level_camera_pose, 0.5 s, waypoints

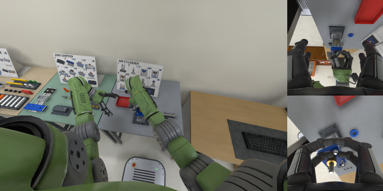R -53 688 395, 0 100 0, 56 0 83, 0, tips 18 -7 130, 18 4 130, -18 12 131, -18 -11 131. L -216 637 378, 64 76 -10, 15 0 99, 126, tips 18 74 147, 18 -74 147, -18 -74 147, -18 74 147. Base. Camera 839, 0 81 59, 100 0 0
R487672349500600500556500583000t500500500i500500500m500500500r500500500 L446659344564576490515500599126t500500500i500500500m500500500r500500500 B500500500

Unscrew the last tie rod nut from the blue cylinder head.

R487672349500600500556500583015t500491501i500511501m500504500r500495499 L446659345
